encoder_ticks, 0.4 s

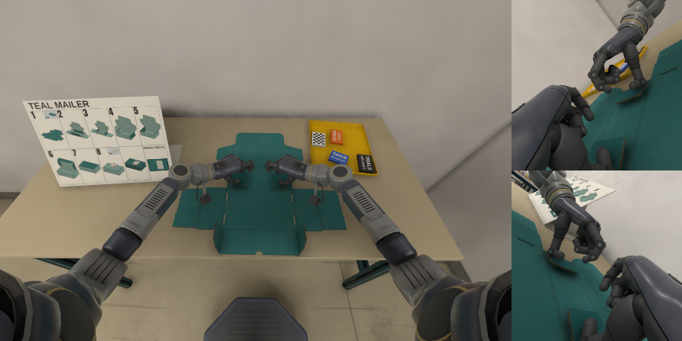R joints 47 36 -71 68 106 -46 -83, 559 -65 880, 27 50 -82, 40 72 57, 25, tips 18 19 107, 17 75 108, 6 43 74, -10 40 66, -22 39 59. L joints 42 36 -70 67 106 -44 -82, 560 37 880, 26 -51 -82, -38 73 -57, 25, tips 19 -19 106, 16 -74 108, 6 -44 74, -10 -40 66, -22 -39 60. Torso joints 637. Base. Head 0 52. Camera 108 0 1491, 61 0 -79, 0 -100 0
2580,2456,1237,2819,3251,1526,1108,25,18,19,107,17,75,108,6,43,74,-10,40,66,-22,39,59,2526,2460,1248,2809,3251,1550,1115,25,19,-19,106,16,-74,108,6,-44,74,-10,-40,66,-22,-39,60,637,0,0,2048,2048,2639

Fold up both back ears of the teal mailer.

2601,2525,1180,2880,3198,1545,1245,26,17,18,107,17,75,108,6,44,74,-10,40,66,-21,39,60,2546,2518,1201,2871,3176,1561,1259,25,17,-18,107,17,-74,107,6,-44,75,-10,-40,67,-21,-39,60,637,0,0,2048,2048,2639
